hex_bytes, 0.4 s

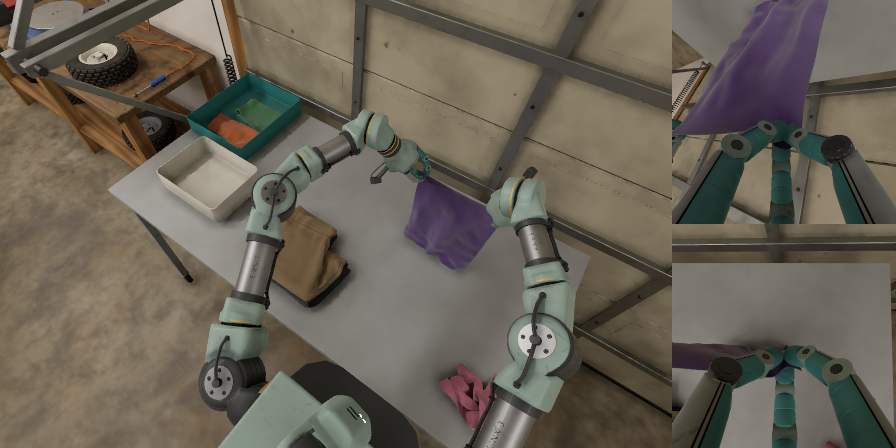R 416 785 562, 23 85 46, 47 32 -82, 0, tips 0 -10 148, 8 4 149, -4 4 148. L 232 786 695, 65 76 9, -67 51 54, 0, tips 0 6 148, 6 1 148, -7 -7 149. Base. Camera 1959, 0 83 56, 100 0 0

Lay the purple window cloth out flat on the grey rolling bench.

6378F57FA800800800FFF8008008008008008008008008009F78587FF800800800FC4800800800800800800800800800800800800
